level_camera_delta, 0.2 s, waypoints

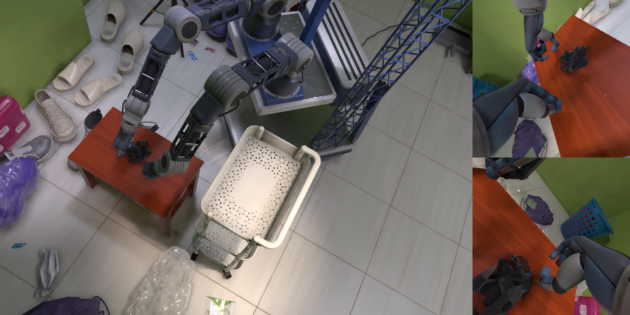R -204 1423 647, 0 100 1, -54 1 -84, 11, tips 14 23 90, 15 56 91, 5 36 62, -9 34 56. L -80 1391 541, 16 99 -5, 95 -17 -27, 0, tips 13 -39 104, 21 -42 106, 5 -40 104, -8 -34 54. Camera 1842, 14 90 41, 99 -16 0

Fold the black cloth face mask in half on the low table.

R509506489500482501499t500500500i500499500m500500499r500500499 L500500500500500500501t500497499i499503499m500501499r500500500
